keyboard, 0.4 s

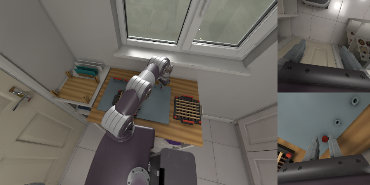R 205 795 561, -1 100 -1, -55 0 83, 28. L -464 646 -149, 0 100 0, -18 0 -98, 94. Base. Head -80 58. Camera 850, 0 85 53, 100 0 0

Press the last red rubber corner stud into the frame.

R> d2 f1 w2
